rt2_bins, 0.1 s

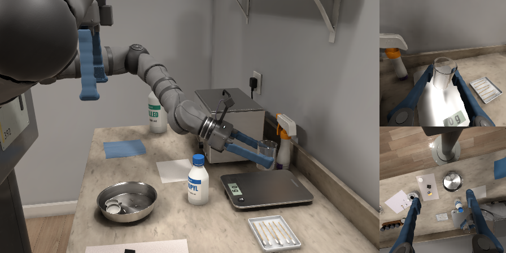R 319 -118 346, 0 0 -100, 0 100 0, 124. L 736 3 105, 86 -37 -36, -40 -92 -1, 46. Camera 433 -803 511, 10 93 -36, 99 -11 0

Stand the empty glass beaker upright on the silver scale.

0 128 128 128 128 128 128 0 128 128 126 128 128 128 180
